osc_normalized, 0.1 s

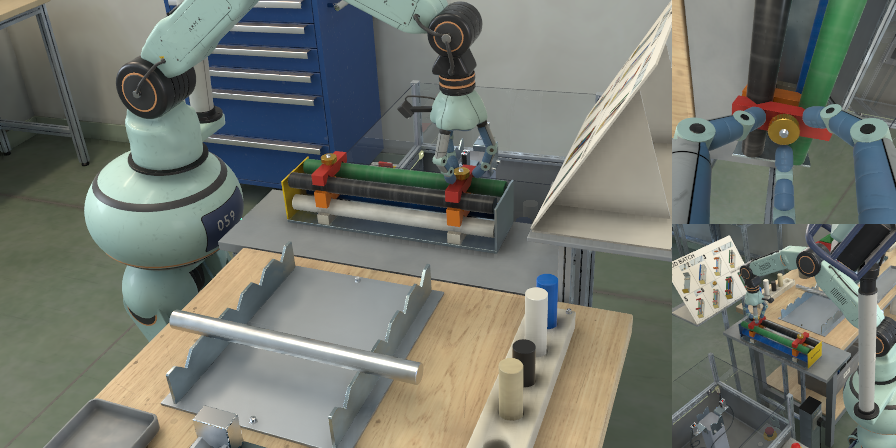R 605 10 1030, 0 0 -100, 32 95 0, 40, tips 0 -27 146, 24 14 146, -24 14 146. Base. Camera 1012 -1211 1687, -41 76 -50, 90 42 -11

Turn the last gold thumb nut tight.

[0.000, 0.000, 0.000, -0.004, -0.003, 0.345, 0.44, 0.000, 0.000, 0.000, 0.000, 0.000, 0.000, 0.000, 0.000, 0.000, 0.000, 0.000, 0.000]
